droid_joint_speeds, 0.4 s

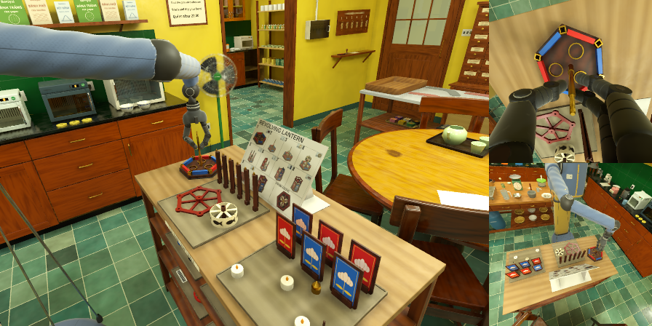R joints 81 5 -96 62 -80 -6 165, 878 80 139, 0 -2 -100, 95 -31 1, 10, tips 0 -17 176, 15 19 178, -15 11 175. Torso joints 895. Base. Camera 307 -1088 679, 52 72 -45, 80 -60 -5

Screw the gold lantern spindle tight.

[0.00, 0.00, 0.00, 0.00, 0.00, 0.00, 0.01, 0.90, 0.000, 0.001, 0.003, 0.000, -0.005, 0.001, 0.000, 0.005, 0.004, 0.000, 0.000, 0.000, 0.000]
